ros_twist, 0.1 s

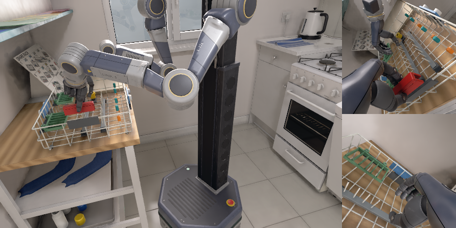R 433 -320 951, 16 -7 -99, 91 -38 17, 36, tips 15 21 124, 21 72 125, 4 72 125, -12 73 122, -27 75 110. L 501 -121 992, 27 -16 -95, 38 93 -5, 15, tips 15 -31 124, 24 -60 126, 7 -61 125, -10 -43 56, -22 -41 51. Base. Camera 648 627 1328, -52 -69 -50, -78 62 -6

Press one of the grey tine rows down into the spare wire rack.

right_twist: {linear: {x: 0.000, y: 0.000, z: 0.000}, angular: {x: 0.00, y: 0.00, z: 0.00}}
right_gripper: {position: 0.037}
right_thumb: {thumb_x: 0.000, thumb_y: 0.000, thumb_z: 0.000}
right_index: {index_x: 0.000, index_y: 0.000, index_z: 0.000}
right_middle: {middle_x: 0.000, middle_y: 0.000, middle_z: 0.000}
right_ring: {ring_x: 0.000, ring_y: 0.000, ring_z: 0.000}
right_little: {little_x: 0.000, little_y: 0.000, little_z: 0.000}
left_twist: {linear: {x: -0.001, y: -0.013, z: -0.034}, angular: {x: 0.01, y: 0.01, z: -0.05}}
left_gripper: {position: 0.000}
left_thumb: {thumb_x: 0.000, thumb_y: 0.000, thumb_z: 0.000}
left_index: {index_x: 0.000, index_y: 0.000, index_z: 0.000}
left_middle: {middle_x: 0.000, middle_y: 0.000, middle_z: 0.000}
left_ring: {ring_x: 0.000, ring_y: 0.000, ring_z: 0.000}
left_little: {little_x: 0.000, little_y: 0.000, little_z: 0.000}
cmd_vel: {linear: {x: 0.000, y: 0.000}, angular: {z: 0.00}}
